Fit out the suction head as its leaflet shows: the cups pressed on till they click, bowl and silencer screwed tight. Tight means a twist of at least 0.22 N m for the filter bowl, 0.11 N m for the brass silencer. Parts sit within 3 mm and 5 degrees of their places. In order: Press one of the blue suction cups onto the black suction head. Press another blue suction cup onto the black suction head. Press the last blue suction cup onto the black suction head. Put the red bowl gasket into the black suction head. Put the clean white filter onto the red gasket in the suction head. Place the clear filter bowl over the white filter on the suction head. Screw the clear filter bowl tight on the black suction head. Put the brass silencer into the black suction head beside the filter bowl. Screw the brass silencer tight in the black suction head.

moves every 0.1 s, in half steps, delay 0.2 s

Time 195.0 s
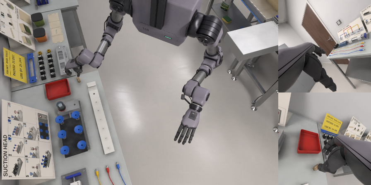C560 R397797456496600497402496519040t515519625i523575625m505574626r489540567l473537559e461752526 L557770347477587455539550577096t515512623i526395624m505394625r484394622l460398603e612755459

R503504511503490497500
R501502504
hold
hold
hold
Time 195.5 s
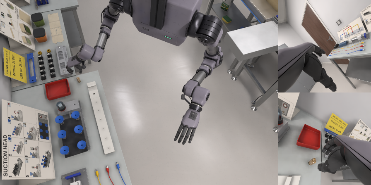C560 R399799461500600500400500505040t515519625i523575625m505574626r489540567l473537559e457745535 L557770347477587455539550577096t515512623i526395624m505394625r484394622l460398603e611755459

R500516494
R500532486
R500546483
R500550486
R502550493
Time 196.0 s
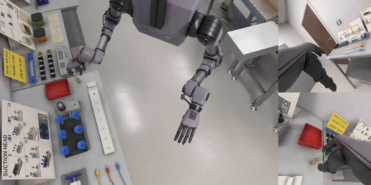C560 R399803459500600500400500506040t515519625i523575625m505574626r489540567l473537559e460747533 L557770347477586455539550577096t515512623i526395624m505394625r484394622l460398603e611755459

R502544496
R500526500
R497512500
hold
R500500500
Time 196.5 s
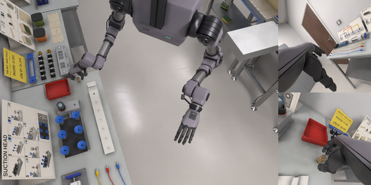C560 R399814458500600500400500505040t515519625i523575625m505574626r489540567l473537559e466753527 L557770347477586455539550577096t515512623i526395624m505394625r484394622l460398603e611755459

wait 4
Rt500505500i500497500m500496500
Rt500507500i500495500m500494500
hold
Rt500506500i500495500m500494500
Rt500506500i500495500m500494500
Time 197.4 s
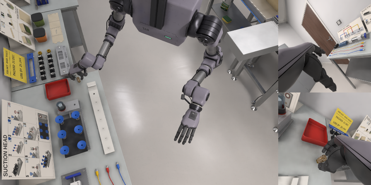C560 R399814458500600500400500506033t515523625i523572625m505571626r489540567l473537559e466753527 L557770347477586455539550577096t515512623i526395624m505394625r484394622l460398603e611755459

Rt500506500i500495500m500494500
Rt500505500i500495500m500494500
Rt500506500i500495500m500494500
Rt500501499i500495500m500499499
Rt500507498i500498499m500497498r500500499
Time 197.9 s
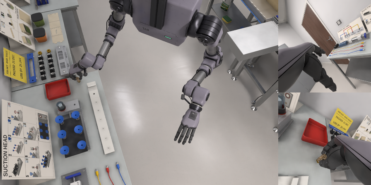C560 R399814458500600500400500506017t515531625i522564625m505562626r489540567l473537559e466753527 L557770347477586455539550577096t515512623i526395624m505394625r484394622l460398603e611755459

Rt501517495i500495498m500493497r500500497l500500498
Rt503525491i499491497m500489496
Rt502520493i499491497m500490496r500500497l500500497
Rr500500497
Rt502517494r500500497l500500498
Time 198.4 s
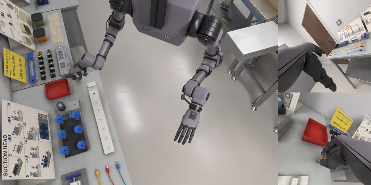C560 R399814458500600500400500506013t515534625i522563625m505561626r489540564l473538558e466753527 L557770347477586455539550577096t515512623i526395624m505394625r484394622l460398603e611755459

Rt502518494r500500497l500500498
hold
R500490500r500501497l500501498
R500474500
R500458492500494500500
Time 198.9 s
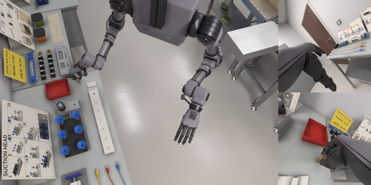C560 R399814458500600500400500506013t515534625i522563625m505561626r489540560l473537554e466753527 L557770347477586455539550577096t515512623i526395624m505394625r484394622l460398603e611755459

R502452479500482500500r500501498l500501498
R502454468500472500500
R502462462500466500500t503519493i499490497m500489495r500501499
R501470458500464500500t503522492i499489497m500488495r500501499l500501499
R502474456500464500500t503524490i499488496m500487494
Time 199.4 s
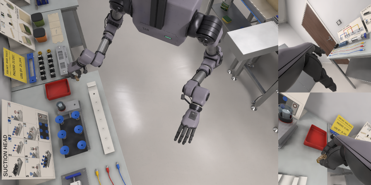C560 R399804454500600500400500495013t515534625i522563625m505561626r488542556l472539552e462751529 L557770347477586455539550577096t515512623i526395624m505394625r484394622l460398603e611755459

R501478455499464499500t503525490i499487496
R501482455499464499500
R502486453500462500500i499487495
R504490452500464500500
R502494451500464500500
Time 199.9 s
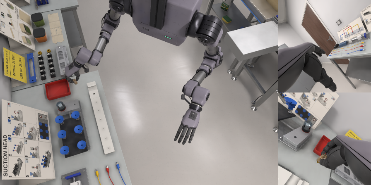C560 R400798443500600500407500463012t515534624i522563625m505560625r488543555l472540551e457750527 L557770347477586455539550577096t515512623i526395624m505394625r484394622l460398603e611755459

R501496452500464500500
R502498451497464500500
R504502452497464500500
R504504449499464499500
R502504451500464500500
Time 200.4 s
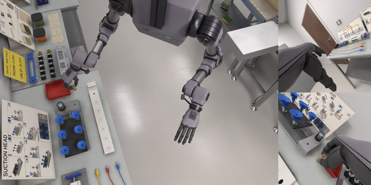C560 R400796430500600500424500435012t515534624i522563625m505560625r488543555l472540551e455753520 L557770347477586455539550577096t515512623i526395624m505394625r484394622l460398603e611755459

R502504451500464500500
R504508452500464500500
R502508451500464500500
R502510453499466499500
R501508460499470499500
